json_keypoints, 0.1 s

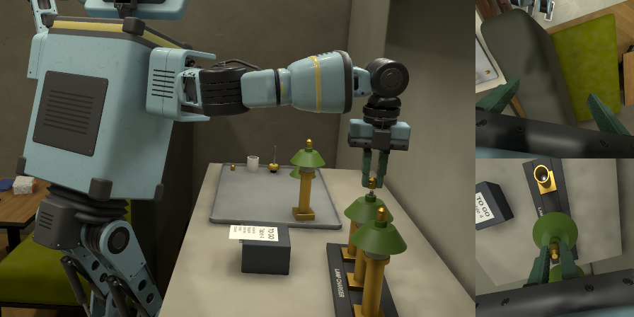R -25 -777 1077, 0 0 -100, 43 -90 0, 17. L 354 249 1213, 0 0 -100, 0 100 0, 110. Base. Camera -955 -1035 1382, 81 51 -28, 54 -84 4
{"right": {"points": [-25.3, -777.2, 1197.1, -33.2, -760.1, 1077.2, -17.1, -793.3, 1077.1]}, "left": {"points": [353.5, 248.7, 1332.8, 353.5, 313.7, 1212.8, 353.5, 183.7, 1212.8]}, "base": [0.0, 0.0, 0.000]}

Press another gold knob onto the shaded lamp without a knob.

{"right": {"points": [-24.1, -776.8, 1194.1, -28.2, -767.3, 1074.1, -19.4, -785.4, 1074.1]}, "left": {"points": [353.5, 249.0, 1332.5, 353.5, 314.0, 1212.5, 353.5, 184.0, 1212.5]}}
